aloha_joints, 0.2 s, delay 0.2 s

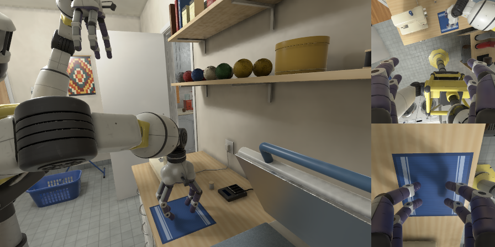R joints 105 9 -116 78 -70 72 47, 753 -19 36, -1 0 -100, -96 -26 1, 72, tips 30 -48 234, 29 49 234, -29 48 234, -29 -48 234. L joints 164 19 -116 73 -25 115 -38, 434 173 763, 0 0 -100, 0 -100 0, 202, tips 29 117 235, 29 -117 234, -29 -117 234, -29 117 234. Torso joints 582. Camera 713 -764 592, 12 97 -21, 99 -13 -6
[2.866, 0.331, -2.021, 1.268, -0.435, 2.011, -0.657, 1.00, 0.029, 0.117, 0.235, 0.029, -0.117, 0.234, -0.029, -0.117, 0.234, -0.029, 0.117, 0.234, 1.827, 0.155, -2.016, 1.361, -1.218, 1.248, 0.821, 0.35, 0.030, -0.048, 0.234, 0.029, 0.049, 0.234, -0.029, 0.048, 0.234, -0.029, -0.048, 0.234, 0.582]

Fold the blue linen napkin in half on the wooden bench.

[2.865, 0.331, -2.021, 1.268, -0.435, 2.011, -0.657, 1.00, 0.029, 0.117, 0.235, 0.029, -0.117, 0.234, -0.029, -0.117, 0.234, -0.029, 0.117, 0.234, 1.812, 0.157, -2.023, 1.364, -1.231, 1.231, 0.825, 0.36, 0.030, -0.049, 0.234, 0.029, 0.049, 0.234, -0.029, 0.048, 0.234, -0.029, -0.049, 0.234, 0.582]
